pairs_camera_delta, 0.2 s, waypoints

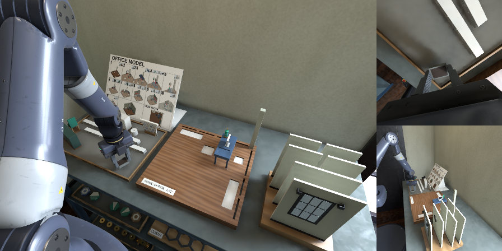R -260 139 784, -1 76 65, 75 -42 50, 41. Base. Camera 660, 1 -76 -65

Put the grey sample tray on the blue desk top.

position x=+14 y=-23 z=-19 rotation rx=-0.1 ry=+2.6 rz=+2.2 grip=-3 | base forward=+0 left=+0 turn_left=+0.0
